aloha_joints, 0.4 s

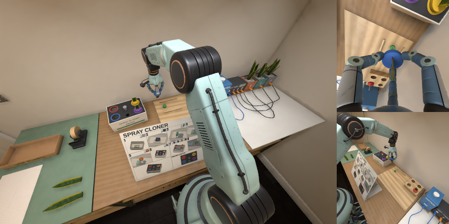R joints -9 40 67 -5 66 15, 628 73 214, 7 -7 -100, 99 -7 7, 42, tips 0 -30 146, 25 14 146, -25 14 146. Torso joints 322. Base. Head -18 50. Camera 41 185 709, 61 -20 -77, -31 -95 0
[-0.149, 0.699, 1.175, -0.094, 1.144, 0.262, 0.29, 0.000, -0.030, 0.146, 0.025, 0.014, 0.146, -0.025, 0.014, 0.146, 0.322, 0.000, 0.000, 0.000, -0.316, 0.873]

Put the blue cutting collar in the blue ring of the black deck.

[-0.213, 0.703, 1.162, -0.102, 1.160, 0.345, 0.19, 0.000, -0.018, 0.142, 0.012, 0.006, 0.140, -0.010, 0.005, 0.140, 0.322, 0.000, 0.000, 0.000, -0.313, 0.872]
